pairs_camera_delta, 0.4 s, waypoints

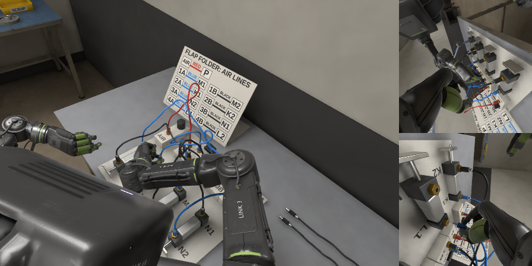R -147 91 919, 57 5 82, -66 -56 50, 2, tips 15 34 124, 16 57 125, 6 45 62, -10 44 56, -22 42 51. L -353 28 858, 71 -16 69, -63 -58 51, 11, tips 15 -28 124, 15 -66 125, 6 -43 74, -10 -40 66, -21 -39 60. Base. Camera 826, 6 -70 -71

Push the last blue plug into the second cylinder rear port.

R: position x=+0 y=+0 z=+0 rotation rx=-0.1 ry=+0.0 rz=+0.1 grip=-2 thumb thumb_x=+1 thumb_y=+16 thumb_z=-5 index index_x=+2 index_y=-13 index_z=-5 middle middle_x=+0 middle_y=+0 middle_z=+0 ring ring_x=+0 ring_y=+0 ring_z=+0 little little_x=+0 little_y=+0 little_z=+0 | L: position x=+0 y=+0 z=+0 rotation rx=+0.0 ry=+0.0 rz=+0.0 grip=+1 thumb thumb_x=+0 thumb_y=+0 thumb_z=+0 index index_x=+0 index_y=+0 index_z=+0 middle middle_x=+0 middle_y=+0 middle_z=+0 ring ring_x=+0 ring_y=+0 ring_z=+0 little little_x=+0 little_y=+0 little_z=+0 | base forward=+0 left=+0 turn_left=+0.0
